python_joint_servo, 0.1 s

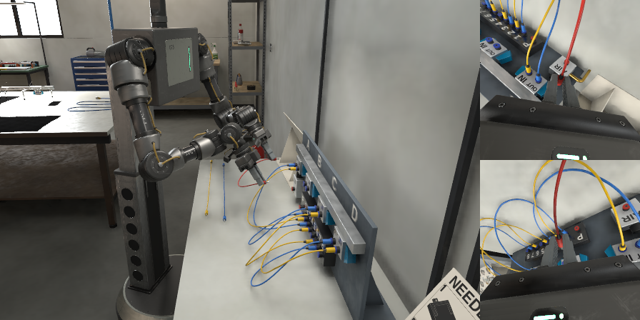R joints 19 18 -55 110 42 -87 14, 518 -141 174, 55 0 -83, 1 100 0, 12. L joints 14 17 -45 114 -7 -75 88, 505 74 189, 63 -21 -75, -32 80 -50, 12. Torso joints 931. Base. Camera 843 -1305 731, -31 88 -37, 94 33 0
right.servo_j([0.334, 0.313, -0.952, 1.928, 0.739, -1.518, 0.251])
right.gripper.move(0.012)
left.servo_j([0.252, 0.302, -0.778, 1.997, -0.129, -1.313, 1.539])
left.gripper.move(0.012)
torso.move(0.931)
base.move(0.000, 0.000, 0.000)

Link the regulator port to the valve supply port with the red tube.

right.servo_j([0.361, 0.343, -1.013, 1.951, 0.754, -1.531, 0.298])
right.gripper.move(0.000)
left.servo_j([0.261, 0.325, -0.816, 2.020, -0.097, -1.320, 1.549])
left.gripper.move(0.000)
base.move(0.015, 0.000, -0.009)
